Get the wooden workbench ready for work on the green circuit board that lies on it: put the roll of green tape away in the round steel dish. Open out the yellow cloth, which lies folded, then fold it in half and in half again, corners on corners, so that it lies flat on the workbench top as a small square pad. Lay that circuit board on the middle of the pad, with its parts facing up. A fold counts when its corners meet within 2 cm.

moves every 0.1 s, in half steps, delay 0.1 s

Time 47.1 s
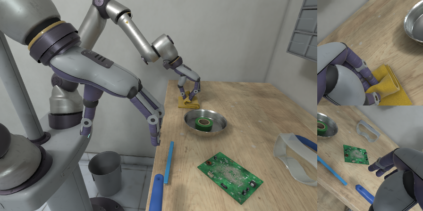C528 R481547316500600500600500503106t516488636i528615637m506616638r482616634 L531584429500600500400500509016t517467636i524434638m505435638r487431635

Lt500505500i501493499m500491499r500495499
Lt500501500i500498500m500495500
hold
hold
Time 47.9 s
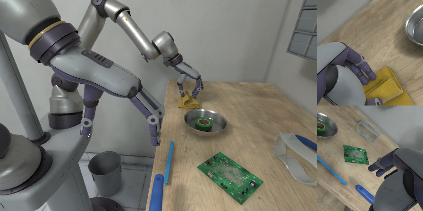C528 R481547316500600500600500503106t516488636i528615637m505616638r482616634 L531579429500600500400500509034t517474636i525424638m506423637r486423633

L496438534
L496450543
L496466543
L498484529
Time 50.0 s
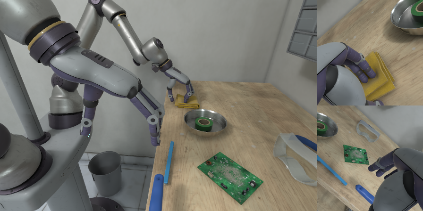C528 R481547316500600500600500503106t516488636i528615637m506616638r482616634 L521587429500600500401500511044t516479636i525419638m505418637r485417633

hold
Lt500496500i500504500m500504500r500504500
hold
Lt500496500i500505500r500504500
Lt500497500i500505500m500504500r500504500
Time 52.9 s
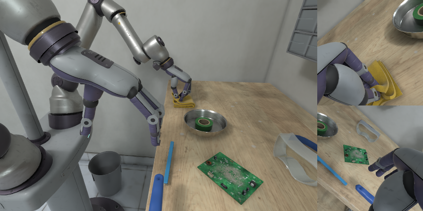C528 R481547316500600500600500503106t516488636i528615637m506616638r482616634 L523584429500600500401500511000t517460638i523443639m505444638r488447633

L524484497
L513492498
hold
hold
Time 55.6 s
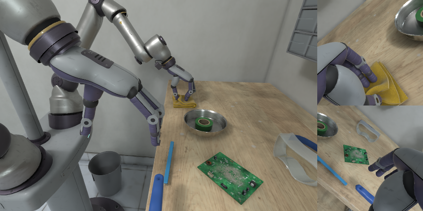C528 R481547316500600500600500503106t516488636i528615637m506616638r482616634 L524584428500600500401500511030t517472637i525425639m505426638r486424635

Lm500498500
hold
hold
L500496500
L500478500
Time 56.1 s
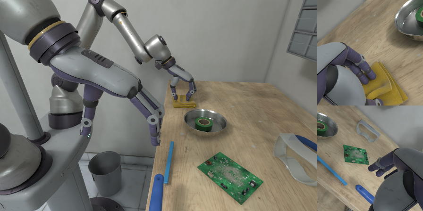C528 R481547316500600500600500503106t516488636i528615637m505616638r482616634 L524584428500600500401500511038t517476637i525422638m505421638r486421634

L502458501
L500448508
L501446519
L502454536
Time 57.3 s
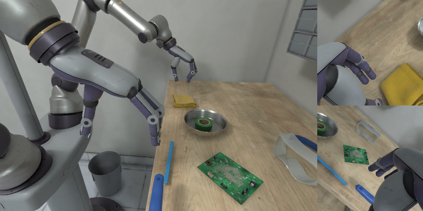C528 R481547316500600500600500503106t516488636i528615637m506616638r482616634 L525567441500600500401500511038t517476637i525422638m506421638r486421634

R522510504502494501500 L482492518500498500500
R543522509502488501500 L462484537500496500500
R563532512502482501500 L447476553500494500500
R579538515504478501500 L435470564500492500500
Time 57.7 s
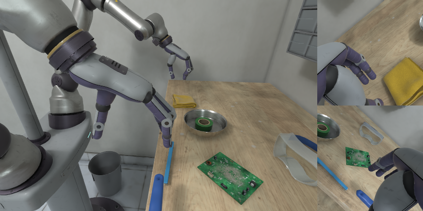C528 R488550317499600501600501509106t516488636i528615637m505616638r482616634 L519564447500600500400500509038t517476637i525422638m506421638r486421634

R585540517506478500500 L432468568500492500500
R585540517504478499500 L430468569500494500500
R587540517504478499500 L430468569502494501500
R584540519504478499500 L432470568501492502500
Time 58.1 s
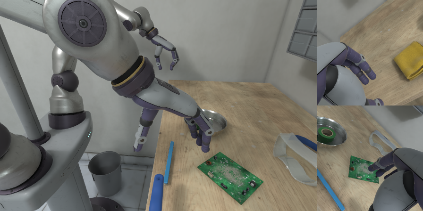C528 R509560322498600505596501528106t516488636i528615637m506616638r482616634 L503556464501600500400501503038t517476637i525422638m505421638r486421634

R585542517504476499500 L430470567499492502500
R585542517504476499500 L430468567499492502500
R585542517504478499500 L435470566501494502500
R584542519504476499500 L438472563502494501500
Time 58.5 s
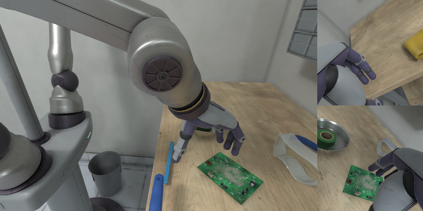C528 R525568325496600508591500542106t516488636i528615637m506616638r482616634 L489551476501600500400501498038t517476637i525422638m505421638r486421634

R581538516504478501500 L452478549500494500500
R573534515504480499500 L468484532
R557528511504486499500 L485492516
R539518507502490499500
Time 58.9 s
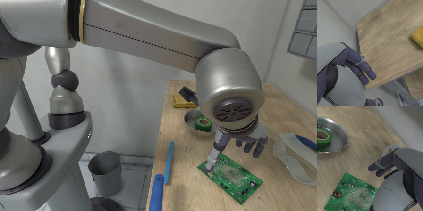C528 R543576329494599511582499557106t516488636i528615637m505616638r482616634 L480546486501600499400501495038t517476637i525422638m505421638r486421634

R520508504
hold
R500500500500500500500
hold
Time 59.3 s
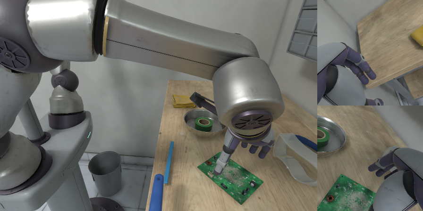C528 R545577330494599511581498559106t516488636i528615637m505616638r482616634 L480546486500600500400500495038t517476637i525422638m505421638r486421634

R500500500
R500502500
R496520505
R493538510
R493542508
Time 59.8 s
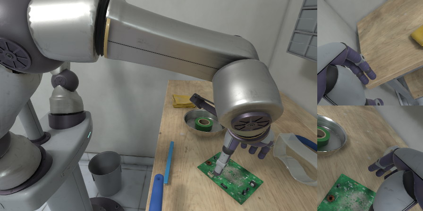C528 R545579330494599511581498559106t516488636i528615637m505616638r482616634 L480546486500600500400500495038t517476637i525422638m505421638r486421634

R496538505
R499532502
R500526500
R498520499
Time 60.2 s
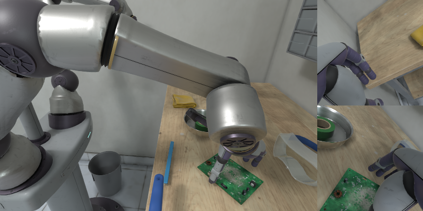C528 R544588332494599511581498559106t516488636i528615637m505616638r482616634 L480546486500600500400500495038t517476637i525422638m505421638r486421634

R499514502
R500510500
R500508500 L500500500
hold
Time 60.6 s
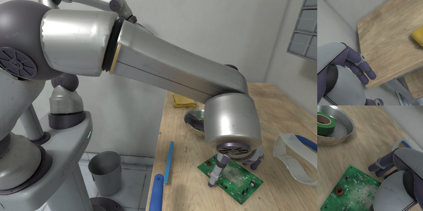C528 R544590332495599511580497559106t517488636i528615637m506615637r482616634 L480546486500600500400500495038t517476637i525422638m506421638r486421634

hold
R500502500
R499496502m500501501
R499496502m500501501
R500496500m500501500
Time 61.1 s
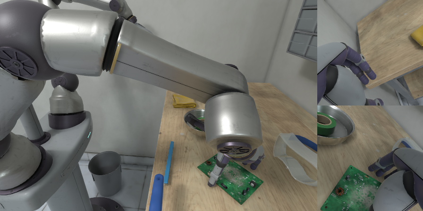C528 R544589332494599511580498559106t517488636i528615637m506616638r482616634 L480546486500600500400500495038t517476637i525422638m506421638r486421634

Rm500500499
hold
Rt501504501i500504499m500494501
Rt502505501m500491501
Rt503519504m500491501
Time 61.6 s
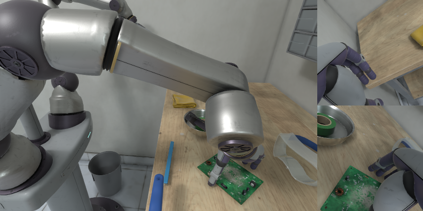C528 R544589332494599511581498559106t517488636i528615637m505615638r482616634 L480546486500600500400500495038t517476637i525422638m505421638r486421634

Rt501519503i500503498m500493500
Rt501521502m500495500
Rt500522501m500494500
Rt500522500m500492500
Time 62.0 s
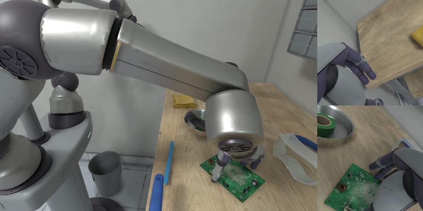C528 R544589332494599511581498559091t519506639i529620635m506607638r482616634 L480546486500600500400500495038t517476637i525422638m506421638r486421634

Rt500522499m500491500
Rt500522497
hold
Rt499520498m500490500
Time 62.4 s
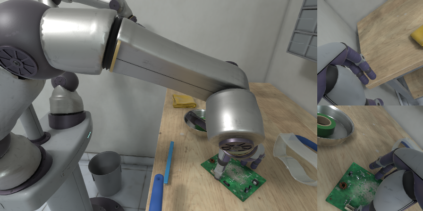C528 R544589332494599510581499559081t519518640i529620635m506610638r482616634 L480546486500600500400500495038t517476637i525422638m505421638r486421634

hold
hold
R499500502
R500494500
R500490500
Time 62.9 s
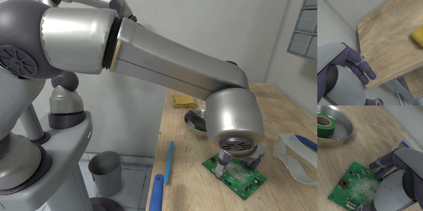C528 R544588332494599510580499559080t519521640i529620635m505613638r482616634 L480546486500600500400500495038t517476637i525422638m506421638r486421634

R500488500
hold
hold
hold
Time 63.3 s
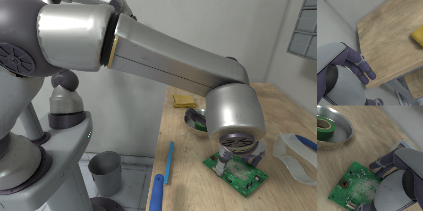C528 R544587332494599511581498559079t519521640i529620635m506613638r482616634 L480546486500600500400500495038t517476637i525422638m506421638r486421634

R499474510
R496450520
R494438527
R494444536500502500500
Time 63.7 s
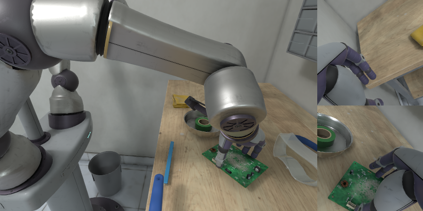C528 R543580335494599511581498559079t519521640i529620635m506613638r482616634 L480546486500600500400500495038t517476637i525422638m506421638r486421634

R489456557500508500500
R484474575500512500500
R481490586500514500500
R480498590500516500500
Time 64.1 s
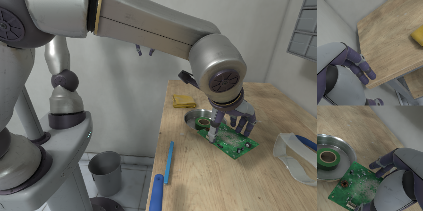C528 R540572348495599511584499554079t519521640i529620635m505613638r482616634 L480546486500600500400500495038t517476637i525422638m506421638r486421634

R479502594500516500500
R479502592500518500500
R479502594500518500500
R479502594501518498500
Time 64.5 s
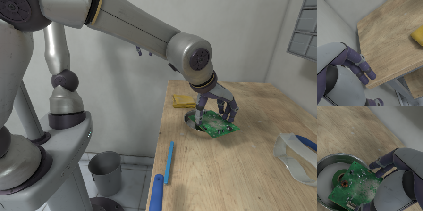C528 R536572368496599511591499542079t519521640i529620635m505613638r482616634 L480546486500600500400500495038t517476637i525422638m506421638r486421634

R481504592501516498500
R481504594502516501500
R480504596502518501500
R479502594502518499500
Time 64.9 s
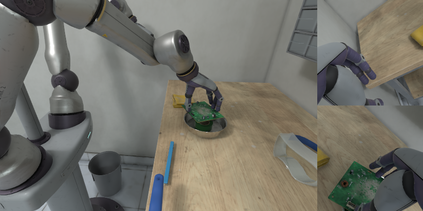C528 R531573389497599512595499531079t519521640i529620635m505613638r482616634 L480546486500600500400500495038t517476637i525422638m505421638r486421634

R479502592501516498500
R481502592500516500500
R481502594502518501500
R482502591502518501500
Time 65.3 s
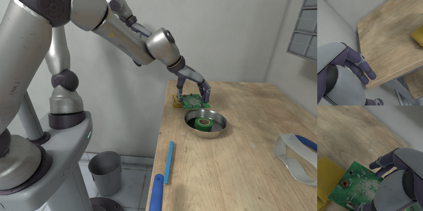C528 R526574412499599512599498517079t519521640i529620635m506613638r482616634 L480546486500600500400500495038t517476637i525422638m505421638r486421634

R482502591500516500500
R481502584500514500500
R485502564501512498500
R489502543501508498500
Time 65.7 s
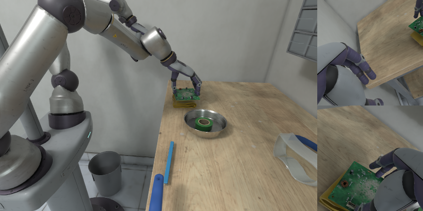C528 R523574428501599512600499507079t519521640i529620635m506613638r482616634 L480546486500600500400500495038t517476637i525422638m505421638r486421634

R496500522
hold
hold
hold
R503516503
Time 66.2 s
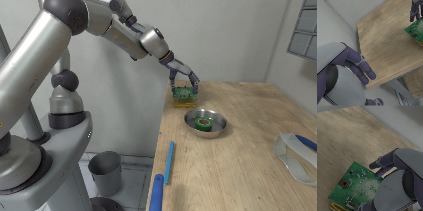C528 R522574432502599512600498504079t519521640i529620635m505613638r482616634 L480546486500600500400500495038t517476637i525422638m506421638r486421634

R506532508
R507532506
R503520503
R502514501
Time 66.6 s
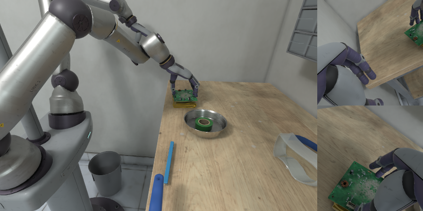C528 R523579433501599512600498505079t519521640i529620635m506613638r482616634 L480546486500600500400500495038t517476637i525422638m505421638r486421634

R500514500
R500514500
R500512500
R500508500
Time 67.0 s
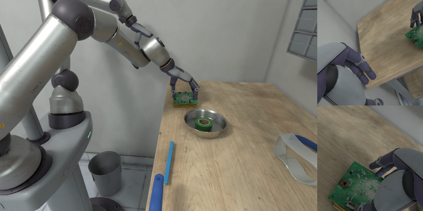C528 R523582434502599513600498505079t519521640i529620635m505613638r482616634 L480546486500600500400500495038t517476637i525422638m506421638r486421634

hold
R500500500
hold
Rt500512499m500489501
Rt500504500m500496500
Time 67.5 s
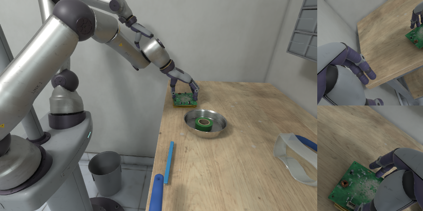C528 R523583434502599513600498505079t519521640i529620635m506613638r482616634 L480546486500600500400500495038t517476637i525422638m505421638r486421634

R500496500t500499500m500501500
R500472500t500498500m500502500
R499446498t500497501m500503500
R491434489t499484500i500498501
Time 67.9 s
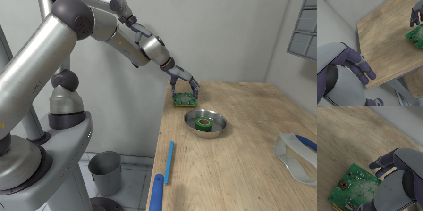C528 R523577433502599513600498505082t518519640i529620635m505614638r482616634 L480546486500600500400500495038t517476637i525422638m506421638r486421634

R480436477t499477498i500496501
R461438455t499477497i500496502
R446446436t499483496i500497501
R439450430t499489497
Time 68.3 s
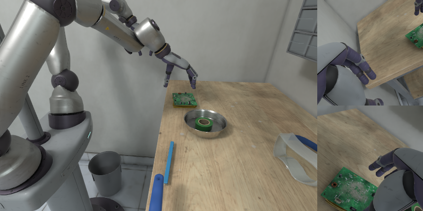C528 R515564424502599513600497505105t517495638i529616637m506616638r482616634 L480546486500600500400500495038t517476637i525422638m506421638r486421634

R437450429t499493498
R438450428i500499500
R443454433
R455464447t500499500
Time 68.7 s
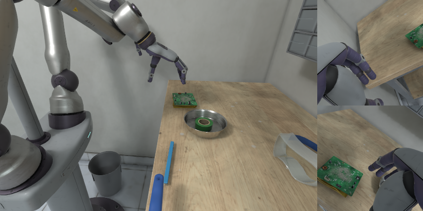C528 R504555411502599513600497504106t517489636i528615637m506616638r482616634 L480546486500600500400500495038t517476637i525422638m505421638r486421634

R468474461t500499500
R483486480
hold
hold
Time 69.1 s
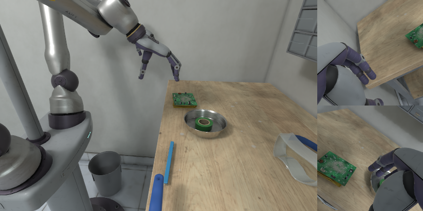C528 R498550404502599513600498504106t516488636i528615637m505616638r482616634 L480546486500600500400500495038t517476637i525422638m506421638r486421634

hold
R500500500
hold
hold
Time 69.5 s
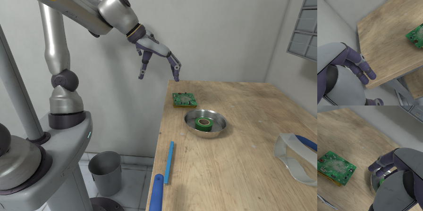C528 R498550404502599513600498505106t516488636i528615637m505616638r482616634 L480546486500600500400500495038t517476637i525422638m506421638r486421634

hold
hold
hold
hold
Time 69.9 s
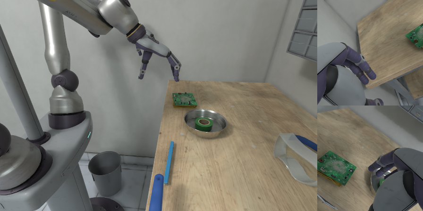C528 R498550404502599513600498505106t516488636i528615637m505616638r482616634 L480546486500600500400500495038t517476637i525422638m506421638r486421634

done
